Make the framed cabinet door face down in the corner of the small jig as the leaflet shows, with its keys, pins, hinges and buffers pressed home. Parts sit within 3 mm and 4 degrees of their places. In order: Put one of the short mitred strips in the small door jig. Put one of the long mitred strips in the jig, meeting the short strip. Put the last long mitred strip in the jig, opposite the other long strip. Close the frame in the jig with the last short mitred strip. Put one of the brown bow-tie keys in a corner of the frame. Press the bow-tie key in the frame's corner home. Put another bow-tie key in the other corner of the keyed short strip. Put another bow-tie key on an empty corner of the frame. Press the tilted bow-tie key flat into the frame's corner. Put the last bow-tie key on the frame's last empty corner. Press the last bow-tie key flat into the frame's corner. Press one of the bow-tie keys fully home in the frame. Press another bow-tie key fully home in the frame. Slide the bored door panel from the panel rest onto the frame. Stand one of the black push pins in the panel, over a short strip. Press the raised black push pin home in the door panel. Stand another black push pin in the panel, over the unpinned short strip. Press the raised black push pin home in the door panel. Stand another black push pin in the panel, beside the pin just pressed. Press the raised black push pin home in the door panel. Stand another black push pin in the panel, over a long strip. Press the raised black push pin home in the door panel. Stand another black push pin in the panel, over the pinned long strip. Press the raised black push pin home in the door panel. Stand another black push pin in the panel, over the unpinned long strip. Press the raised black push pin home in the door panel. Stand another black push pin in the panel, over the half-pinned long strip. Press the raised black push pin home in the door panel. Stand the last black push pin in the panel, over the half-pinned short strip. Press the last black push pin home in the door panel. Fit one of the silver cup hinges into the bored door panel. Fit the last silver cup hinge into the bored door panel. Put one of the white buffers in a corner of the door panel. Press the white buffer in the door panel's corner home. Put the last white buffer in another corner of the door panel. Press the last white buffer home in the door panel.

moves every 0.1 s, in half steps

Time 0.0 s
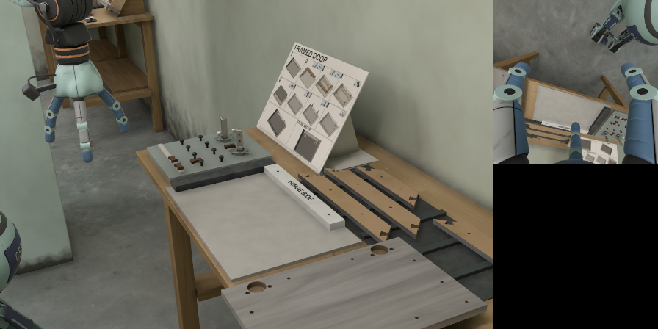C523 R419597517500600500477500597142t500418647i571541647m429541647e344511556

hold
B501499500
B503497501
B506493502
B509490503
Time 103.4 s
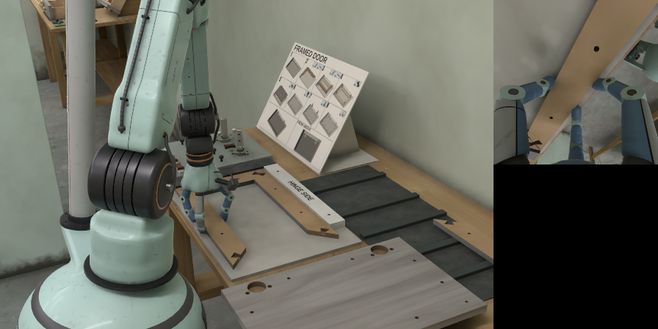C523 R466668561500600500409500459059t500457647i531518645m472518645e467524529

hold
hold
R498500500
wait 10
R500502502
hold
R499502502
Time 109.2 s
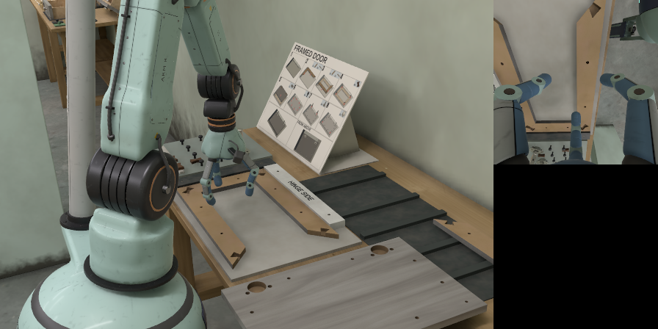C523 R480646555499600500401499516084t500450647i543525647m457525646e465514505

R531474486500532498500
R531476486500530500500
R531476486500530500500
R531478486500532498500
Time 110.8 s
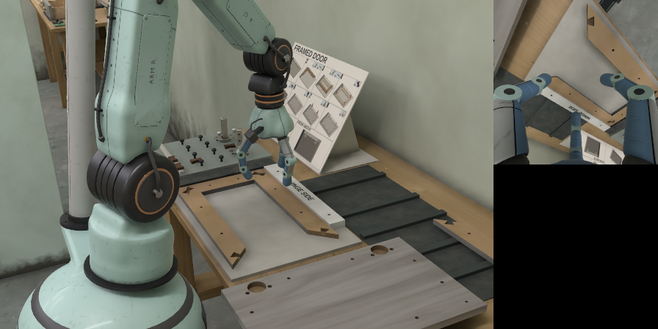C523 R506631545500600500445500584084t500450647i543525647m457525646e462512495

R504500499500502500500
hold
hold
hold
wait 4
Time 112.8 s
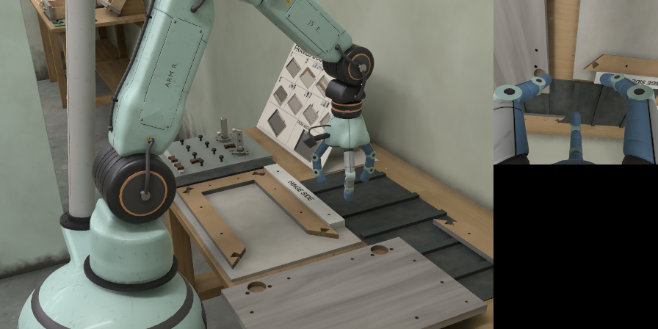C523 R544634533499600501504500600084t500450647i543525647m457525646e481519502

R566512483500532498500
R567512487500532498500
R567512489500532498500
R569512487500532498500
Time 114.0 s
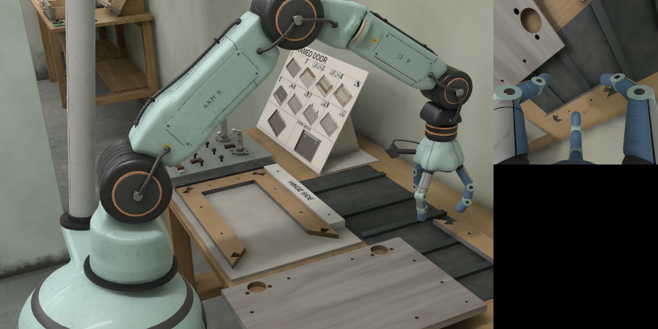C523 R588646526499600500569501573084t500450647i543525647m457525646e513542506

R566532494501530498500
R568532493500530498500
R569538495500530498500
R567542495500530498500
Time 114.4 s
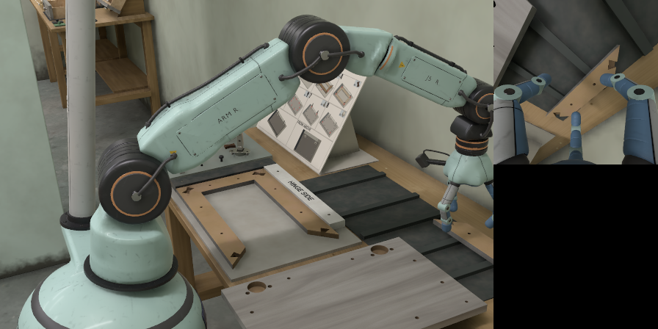C523 R603654525499600500584501555084t500450647i543525647m457525646e524557506

R559538497500528498500
R551532497501524498500
R537524501501516498500
R525518502500510500500
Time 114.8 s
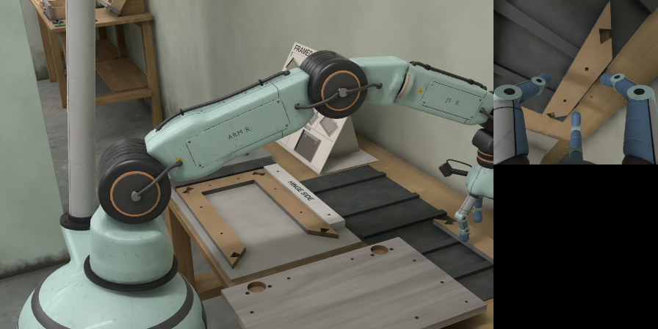C523 R613660524500600500591500541084t500450647i543525647m457525646e531573506

R513510501500506500500
hold
hold
hold
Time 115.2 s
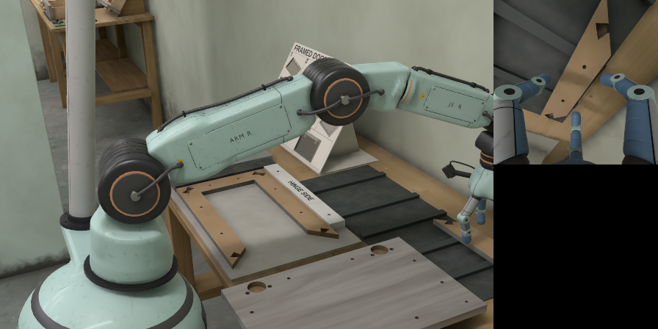C523 R614661524500600500592500539084t500450647i543525647m457525646e532576506

hold
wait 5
R502502501
R502504501
R500508502
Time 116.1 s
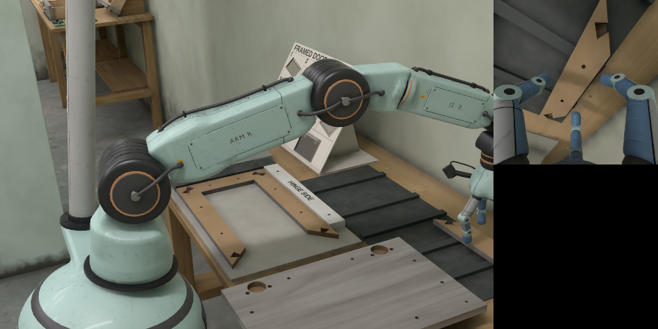C523 R614661525500600500592500539084t500450647i543525647m457525646e533577506

R500512500
R500512500
R502510500
R502510501
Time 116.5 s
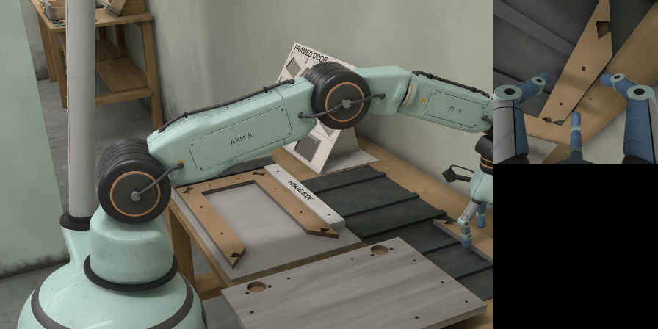C523 R615664525500600500592500539084t500450647i543525647m457525646e533578506

R502510501
R500510500
R500510500
R500508500
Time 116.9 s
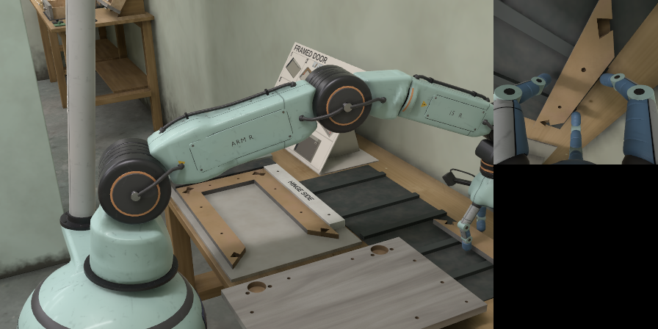C523 R615666525500600500592500539084t500450647i543525647m457525646e534580506

R500506500
hold
hold
hold
Rt500505500i496498500m504497500
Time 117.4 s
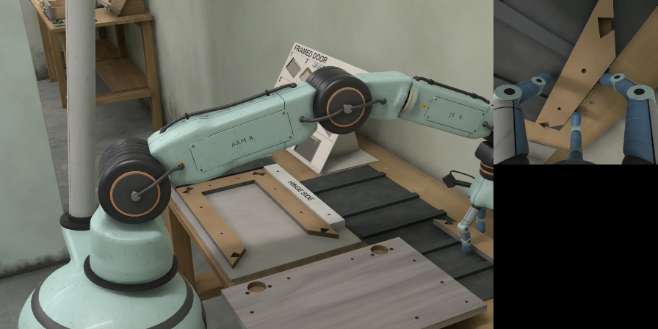C523 R615667525500600500592500539084t500450647i543525647m457525646e534580506

hold
Rt500505500i496497500m504497501
Rt500505500i496497500m504497500
Rt500505500i496497500m504497500
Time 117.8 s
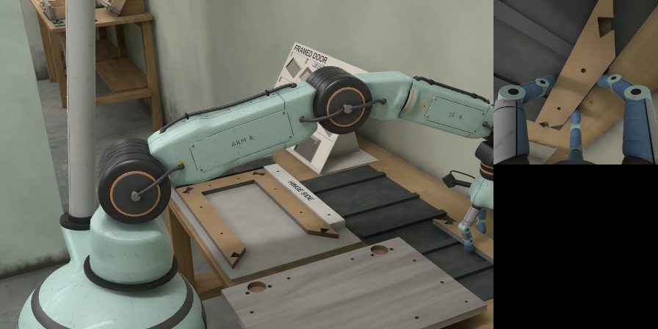C523 R615667525500600500592500539072t500457647i539522647m462522647e534580506

Rt500505500i495498500m504497500
Rt500500499i500500499m504497500
Ri501500500m504497500
Rt500505499i496496499m504497499
Rt500511499i489493498m508495498
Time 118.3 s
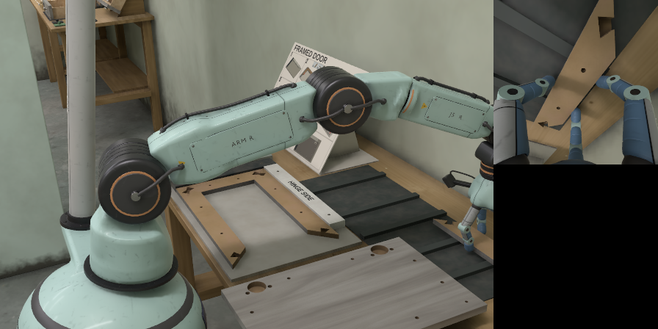C523 R615667525500600500592500539069t500456646i537522647m465521647e534580506

Rt500515497i485491496m512492496
Ri488491497
Rt500515497i493491498m508490498
Rt500514498i498490499m503490499
Rt500514497m502489499
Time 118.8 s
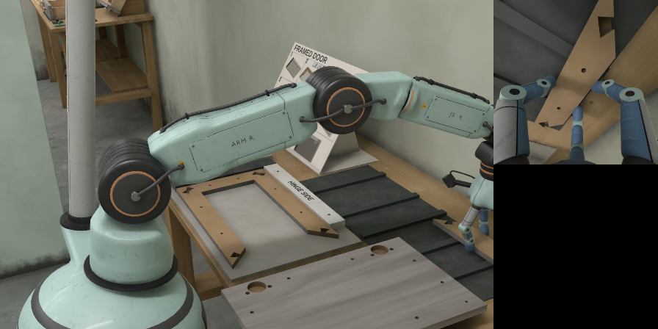C523 R615667525500600500592500539057t500458646i527520645m473520645e534580506

Ri499489498
Rm501489498
hold
Ri500490499m500489499
hold
Ri501489499m499489499
Ri493493497m507493497
hold
R500498500
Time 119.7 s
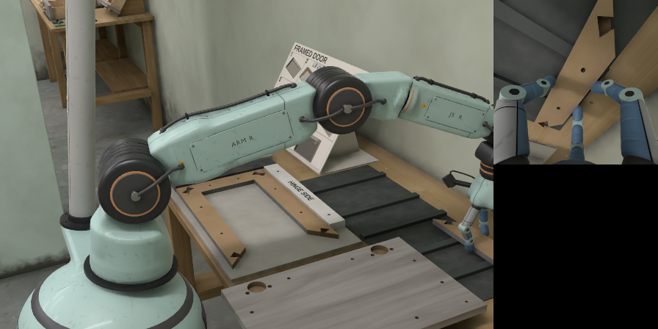C523 R615667525500600500592500539055t500458647i525519644m475519645e534580506

R500494500
R500486500i497492499m503492499
R498478499
R498476499
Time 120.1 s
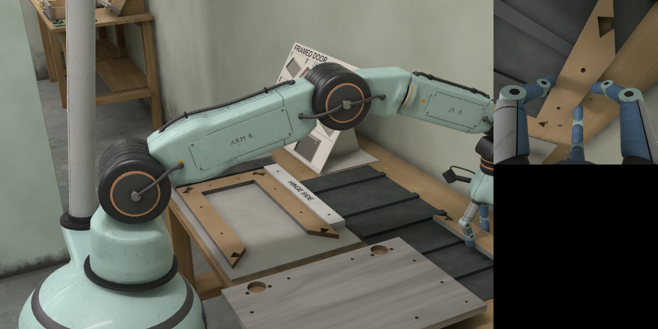C523 R615664525500600500592500539055t500458647i525519645m475519645e533578506

R498478499i497491498m503491498
R500482498
R500488500
R500492500
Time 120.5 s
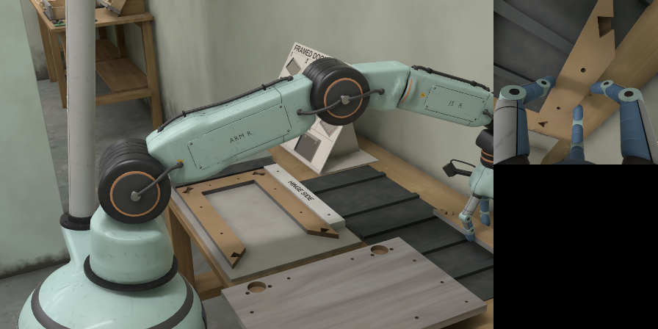C523 R614660524500600500592500539055t500458647i525519645m475519645e532576506

hold
Ri497490498m502490498
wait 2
R486492501500496500500
R472482505500490500500
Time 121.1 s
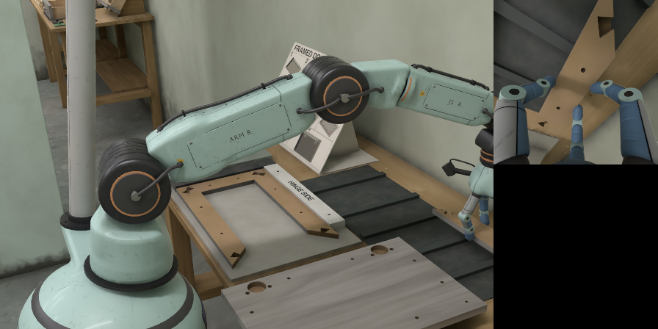C523 R613660524500600500591500541054t500458647i525519645m475519645e532573506

R456472507500486500500i498490498
R442468506500482500500
R438468507500480500500
R436474508500480500500
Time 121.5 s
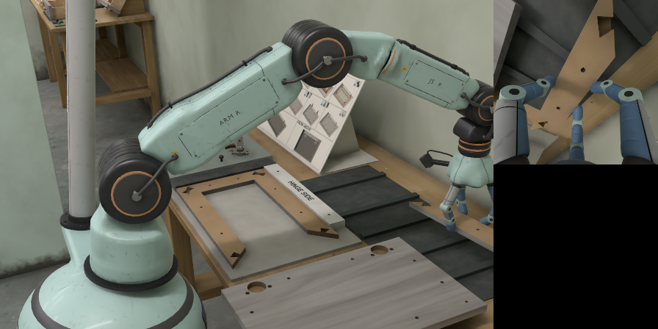C523 R602653526501600500585499552054t500458647i525519645m475519645e524557506

R434486506500476502500
R432492507499472502500i499490499m501490499
R434496508499470502500
R434498508500470502500
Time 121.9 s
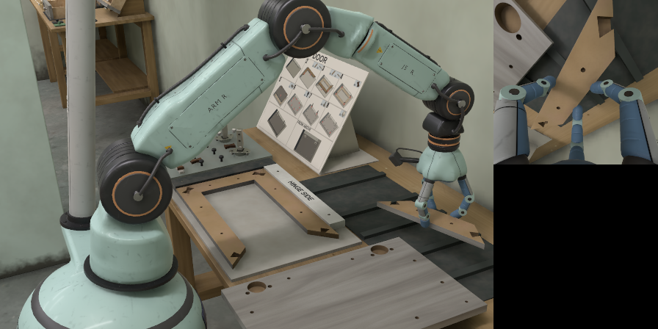C523 R587651528500600500573500568055t500458647i525519645m474519645e515545507

R433500511500470500500
R431502511500468500500
R430502509500468502500
R429500512499468502500
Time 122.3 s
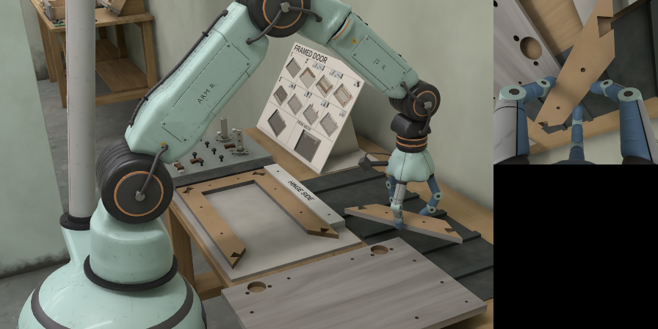C523 R572652530501600501555499584055t500458647i525519645m474519645e506536507

R429500512499468502500
R429500512500470502500
R431500511500470500500
R432500509500468500500i500489498m500490498
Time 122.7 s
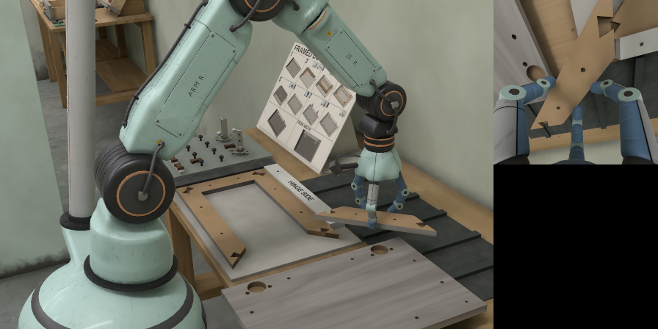C523 R557652532501600500534500594055t500458647i525519645m474519645e498530508

R430502507500468502500
R430504507500470502500
R431502505500468500500
R431500505500468500500
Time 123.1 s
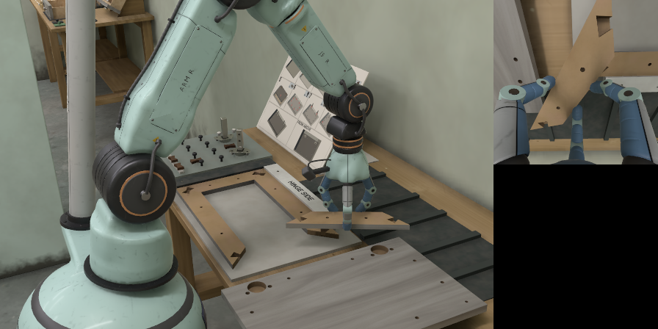C523 R542653534501600501510499600055t500457647i526518645m474518645e490524507

R433502505499470502500
R437504504499470502500
R440510501500472502500m499490499
R438516501500474500500
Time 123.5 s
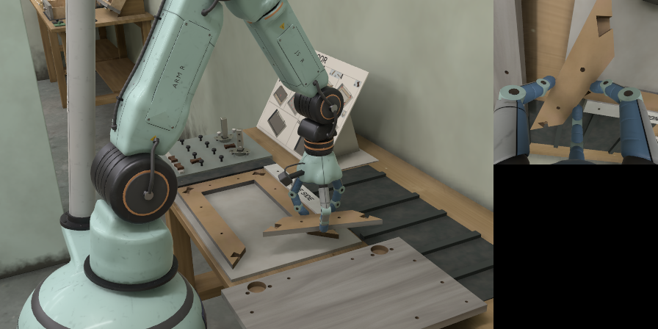C523 R527654534500600500487500599055t500457647i526518645m474518645e484521506

R436524500500474500500
R435530498500474502500
R441530496500476502500
R452526498500480500500
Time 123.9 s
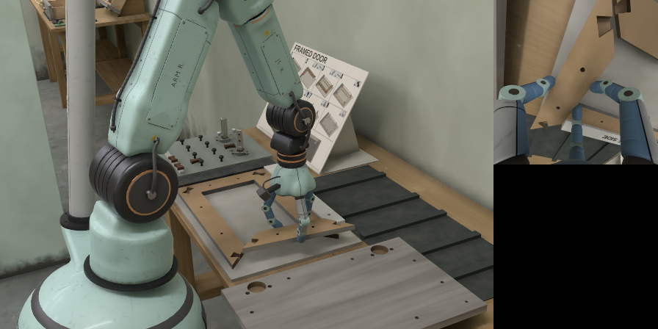C523 R514660534500600500468500595055t500457647i526518645m474518645e482520508

R465518499500486500500
R473512499500490502500
R487508499
R496502501
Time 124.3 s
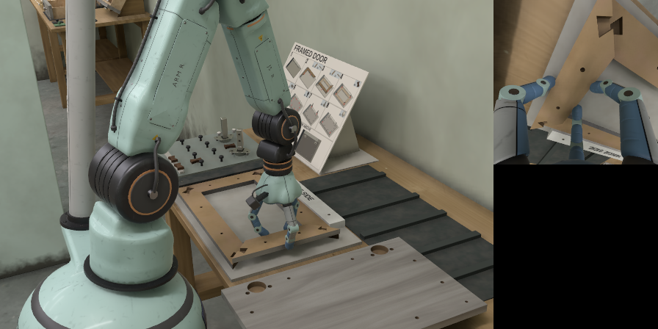C523 R508663534500600500461500592055t500457647i526518645m474518645e482521509

R500500500
hold
hold
hold
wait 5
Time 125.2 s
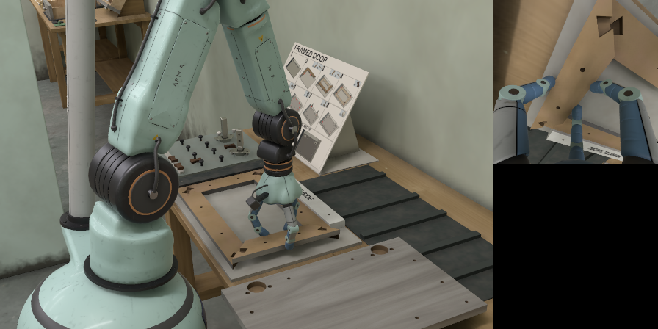C523 R508663534499600500461499592055t500457647i526518645m474518645e482521509

R500504502500498498500
R500510502
R501514504
R501512504
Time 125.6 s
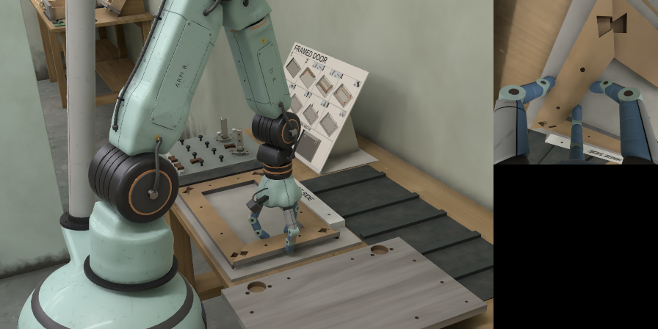C523 R508665534500600500460500592055t500457647i526518645m474518645e483522511

R500506502500498500500
hold
R500500500
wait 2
R500500500
